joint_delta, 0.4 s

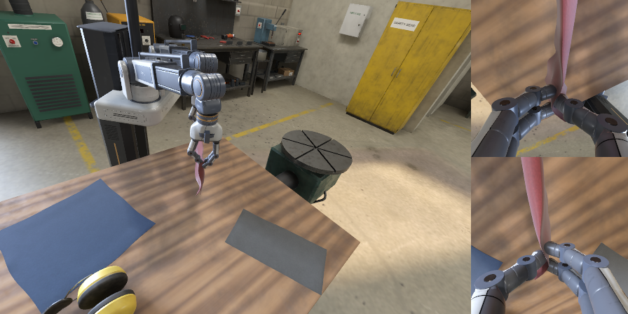R joints 50 103 171 0 -102 -62, 424 -614 171, 1 -1 -100, 98 21 0, 0, tips 0 -12 144, 12 2 146, -12 0 146. L joints -60 101 230 0 -101 72, 373 -382 166, -1 0 -100, -98 -22 1, 0, tips 0 13 143, 12 0 145, -12 1 144. Torso joints 656. Camera 500 -1153 609, 3 80 -60, 99 7 14

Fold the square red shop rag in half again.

R503519490500480482500t500524487i500482490m500480488 L489517488500482526500t500477488i500518490m500515491
